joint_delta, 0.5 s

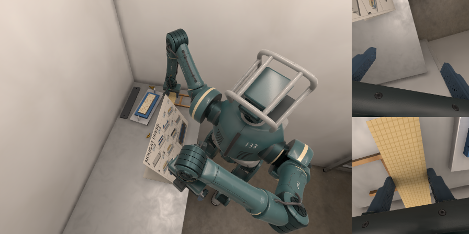R joints 12 139 -111 126 -51 8 -81, -65 -536 81, -16 -7 -99, 45 -89 -1, 55. L joints 122 2 -77 64 -65 115 -109, 415 -28 455, 0 0 -100, 0 100 0, 110. Torso joints 448. Base. Camera 549 47 1073, -41 -37 -83, -67 74 0

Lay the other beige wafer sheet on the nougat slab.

R415491690442592603557498 B500500500
